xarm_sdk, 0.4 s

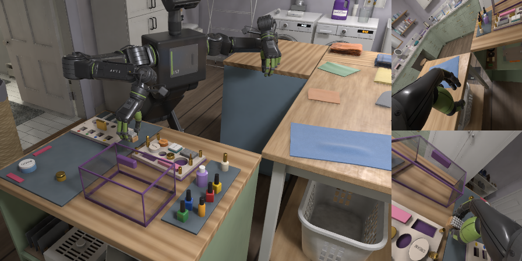R 414 -437 102, 0 0 -100, 28 -96 0, 23, tips 15 28 124, 23 66 125, 6 66 125, -10 42 56, -22 41 51. L 400 250 203, 1 0 -100, -91 42 -1, 32, tips 15 -23 124, 24 -70 125, 7 -70 125, -10 -41 66, -21 -39 60. Base. Camera 1352 -825 698, -70 50 -50, 58 82 1
right.set_servo_cartesian([414.2, -437.4, 101.7, 180.0, 0.0, 16.5])
right.set_gripper_position(199)
right.move_thumb(14.7, 28.4, 123.9)
right.move_index(23.0, 65.9, 125.0)
right.move_middle(5.9, 65.9, 125.0)
right.move_ring(-9.9, 42.2, 56.1)
right.move_little(-21.6, 41.4, 50.7)
left.set_servo_cartesian([400.0, 249.7, 203.1, -179.7, 0.1, -115.0])
left.set_gripper_position(285)
left.move_thumb(15.3, -23.3, 123.9)
left.move_index(24.1, -70.4, 125.2)
left.move_middle(6.6, -70.4, 125.2)
left.move_ring(-10.4, -40.6, 66.3)
left.move_little(-21.5, -38.7, 60.0)
base.move(0.0, 0.0, 0.0)

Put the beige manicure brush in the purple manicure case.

right.set_servo_cartesian([466.9, -395.3, 84.4, 180.1, 0.0, 19.3])
right.set_gripper_position(67)
right.move_thumb(15.7, 48.4, 116.9)
right.move_index(23.0, 55.9, 122.0)
right.move_middle(5.5, 54.9, 120.9)
right.move_ring(-9.9, 42.8, 56.0)
right.move_little(-21.1, 41.0, 51.6)
left.set_servo_cartesian([400.4, 250.1, 203.2, -179.6, 0.1, -115.0])
left.move_thumb(15.4, -23.2, 123.8)
left.move_index(24.0, -69.8, 125.1)
left.move_middle(6.5, -69.6, 125.2)
left.move_ring(-10.4, -40.7, 65.9)
left.move_little(-21.3, -38.7, 60.0)
base.move(-0.1, 0.0, 0.0)
